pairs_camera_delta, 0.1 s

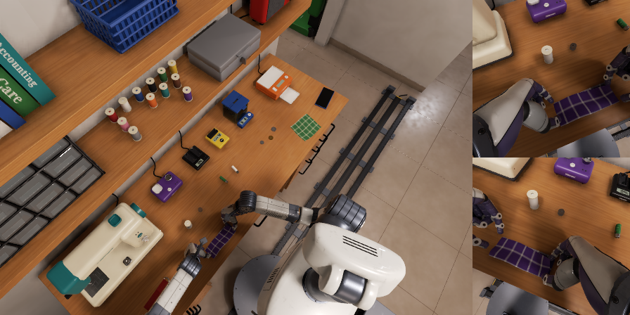R -29 315 1275, 5 85 52, -72 -33 61, 18, tips 15 24 124, 15 70 125, 6 43 74, -10 40 66, -21 39 60. L -137 416 1222, 52 33 79, 72 33 -61, 18, tips 15 -24 124, 15 -70 125, 6 -44 74, -10 -40 66, -21 -39 60. Base. Camera 2098, 2 -44 -90

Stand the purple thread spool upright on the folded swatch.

R: position x=+0 y=-12 z=-4 rotation rx=+1.6 ry=-1.8 rz=+0.9 grip=+1 thumb thumb_x=+0 thumb_y=+0 thumb_z=+0 index index_x=+0 index_y=+0 index_z=+0 middle middle_x=+0 middle_y=+0 middle_z=+0 ring ring_x=+0 ring_y=+0 ring_z=+0 little little_x=+0 little_y=+0 little_z=+0 | L: position x=-11 y=+1 z=-11 rotation rx=+1.6 ry=-1.8 rz=+0.9 grip=-1 thumb thumb_x=+0 thumb_y=+0 thumb_z=+0 index index_x=-1 index_y=+0 index_z=+1 middle middle_x=+0 middle_y=+0 middle_z=+0 ring ring_x=+0 ring_y=+0 ring_z=+0 little little_x=+0 little_y=+0 little_z=+0 | base forward=+0 left=+0 turn_left=+0.0
